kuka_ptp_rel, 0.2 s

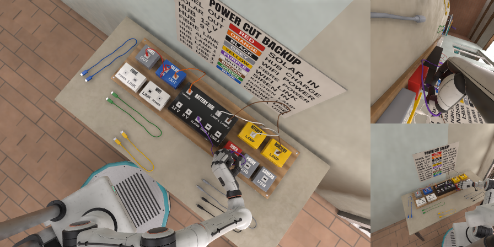R joints 24 52 88 -74 -95 -7, 740 -16 79, 81 46 -36, -49 87 1, 0, tips 25 52 154, 26 78 157, 10 63 90, -14 61 81, -31 59 73. Torso joints 487. Base. Camera 529 49 1277, 7 13 -99, 86 -51 0

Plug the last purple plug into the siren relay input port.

PTP_REL {A1 -0.04, A2 0.12, A3 0.05, A4 0.03, A5 0.08, A6 -0.19}
